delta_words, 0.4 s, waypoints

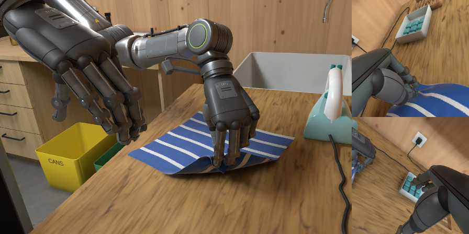R -128 184 398, 0 100 0, 91 0 -41, 114, tips 18 -13 147, 25 124 148, 5 125 149, -15 125 145, -33 123 122. L 68 355 534, 0 100 0, -23 0 97, 0, tips 18 -44 148, 29 -58 149, 7 -58 150, -11 -49 69, -25 -48 63. Camera 410, -3 43 90, 100 7 0

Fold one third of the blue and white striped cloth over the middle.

R right 1 tipaway 0 L up 10 away 14 ccw 4 open 1t501483494i497506497m499507496r499498497l500500499
